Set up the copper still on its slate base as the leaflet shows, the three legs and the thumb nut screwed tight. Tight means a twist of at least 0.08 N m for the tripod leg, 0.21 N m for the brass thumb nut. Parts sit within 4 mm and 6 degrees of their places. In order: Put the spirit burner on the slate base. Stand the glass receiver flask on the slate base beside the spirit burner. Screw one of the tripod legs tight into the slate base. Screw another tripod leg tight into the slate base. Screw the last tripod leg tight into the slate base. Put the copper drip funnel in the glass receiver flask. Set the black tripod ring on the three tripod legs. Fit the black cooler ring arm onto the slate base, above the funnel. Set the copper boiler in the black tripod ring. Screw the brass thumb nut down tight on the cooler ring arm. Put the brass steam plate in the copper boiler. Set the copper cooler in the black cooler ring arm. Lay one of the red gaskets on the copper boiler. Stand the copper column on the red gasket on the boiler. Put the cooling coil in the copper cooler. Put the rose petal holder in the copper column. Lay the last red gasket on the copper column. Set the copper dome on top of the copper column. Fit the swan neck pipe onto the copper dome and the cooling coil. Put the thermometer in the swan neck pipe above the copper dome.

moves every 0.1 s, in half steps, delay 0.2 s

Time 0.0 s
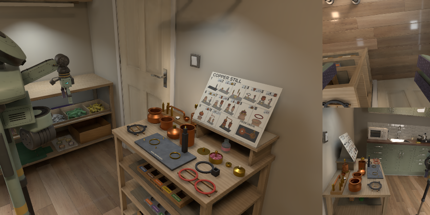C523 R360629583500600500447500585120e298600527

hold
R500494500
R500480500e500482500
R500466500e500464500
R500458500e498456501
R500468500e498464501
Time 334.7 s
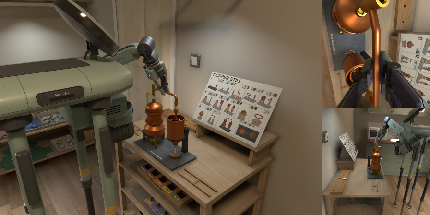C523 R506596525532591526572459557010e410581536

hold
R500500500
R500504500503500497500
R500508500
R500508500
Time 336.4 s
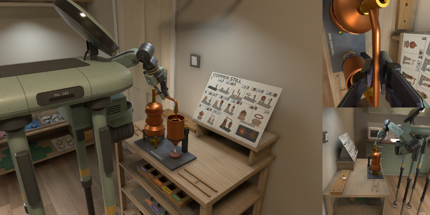C523 R506601525534590527571457556010e409584537

hold
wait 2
R500500500500500500514
hold
hold
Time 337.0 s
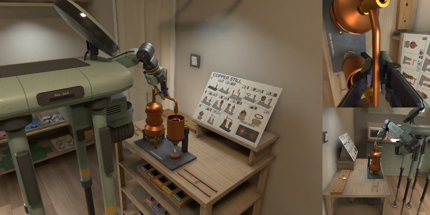C523 R506601525533590526571457556011e409584537

hold
hold
hold
hold
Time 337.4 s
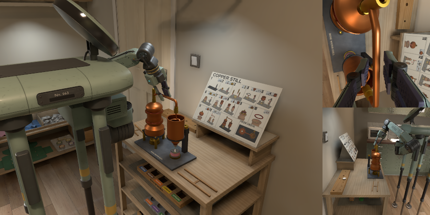C523 R506601525533590526571457556025e409584538

hold
R497496499
R497490499
R494482496
R489478493
R483476494
R477474496
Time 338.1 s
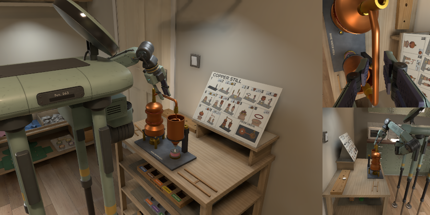C523 R505598524533590527571457556025e409583537

R472470500
R472464504e484496487
R485466516
R502472529500498500525
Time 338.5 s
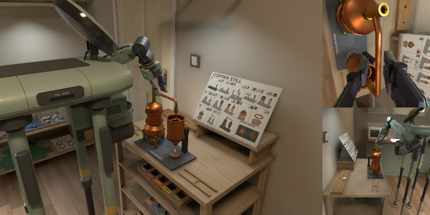C523 R499591524534590527571457556025e407583535

R514486544496490501500
R519500553492482503500
R524512570488474502500e514488503
R529520583485470501500e517490506
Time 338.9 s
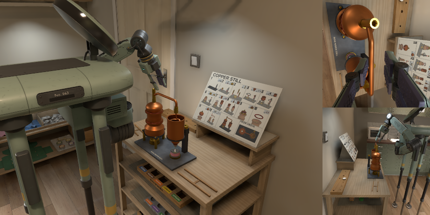C523 R501588531532591526568459560034e409581536

R534526596484468502500e526490512
R535526600485468501500e539502526
R536528602485468501500e546510532
R535528600485470501500e547508529
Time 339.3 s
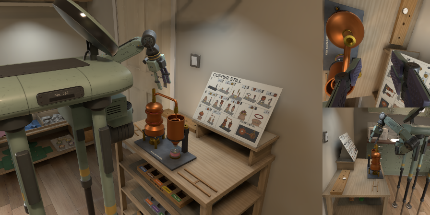C523 R507592549525595521555468578050e415580539

R535526600487470500500e547500523
R536526602489468498500
R536528604488468496500
R535528600487468494500
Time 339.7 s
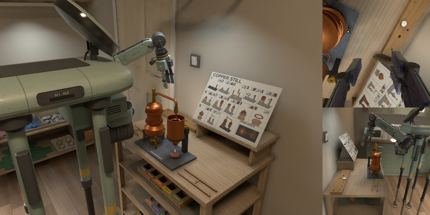C523 R515598573519597515533480592050e426581545

R537528599487468494500e557510522
R537530599489468493500e561510520
R535538594489468493500e559518521
R531548584486468492500e554528520
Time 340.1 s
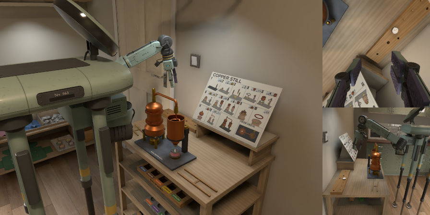C523 R522603591520598509513488598050e439583550

R526560571486468492500e543532518
R521570556489472493500
R518578542496482495500
R515588535
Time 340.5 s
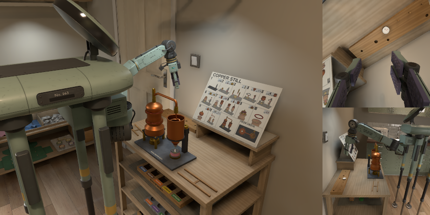C523 R528616609523597503488500599050e449590554

R511596530e501546515
R509604524e499558515
R506608517e495566515
R504608511500500500500e490558508
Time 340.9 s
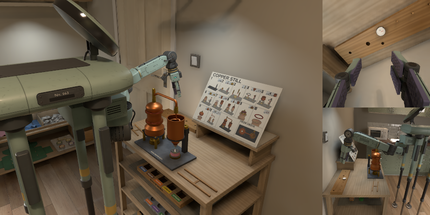C523 R530636616524597503485500599050e450601557

R501604508
R502590506
R501562502
R500540500
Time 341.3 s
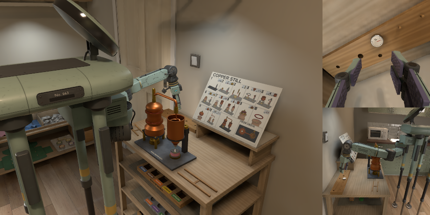C523 R531656617524597503485500599050e448613558

R500518500
hold
hold
hold
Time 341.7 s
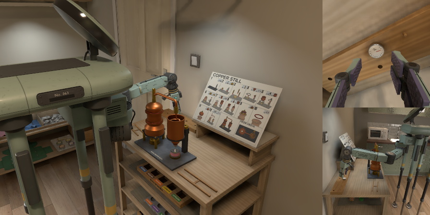C523 R531663618524597503485500599050e447616558

hold
hold
R500498500
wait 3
R500512500
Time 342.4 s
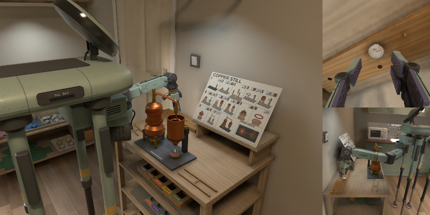C523 R531663618524597504485500599050e447616558

R500524500
R500534500e498512501
R501534502e498512501
R500524500e496510500
R500512500
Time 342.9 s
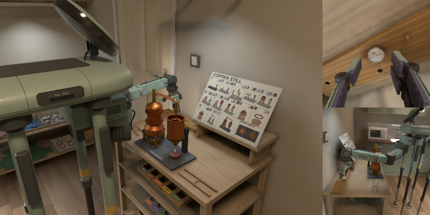C523 R531669618524597503485500599050e447618559

hold
hold
R500500500500500500472
hold
hold
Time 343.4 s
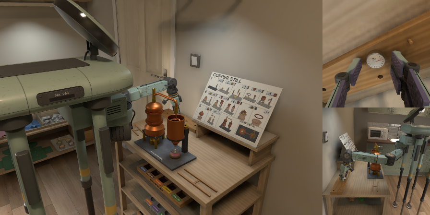C523 R531670618524597503485500599050e447619559

hold
hold
hold
hold
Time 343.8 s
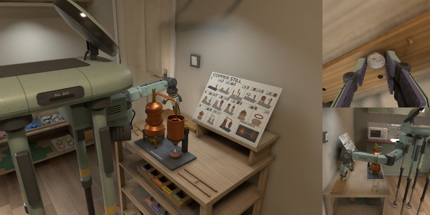C523 R531670618524597503485500599031e447619559

hold
hold
hold
R500488500
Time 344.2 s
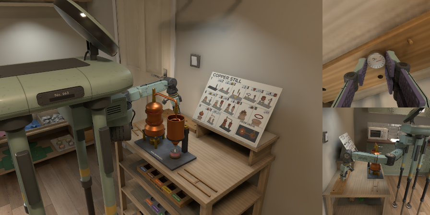C523 R531670618524597503485500599030e447619559

R500470500
R499442496
R497420491e497458497
R490406478e485450495
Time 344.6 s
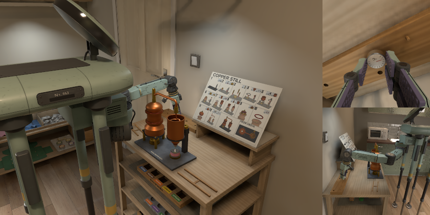C523 R531662617524597504485500599030e447616558

R480402463e471450491
R472404448e460454489
R469412439e451456484
R465420430
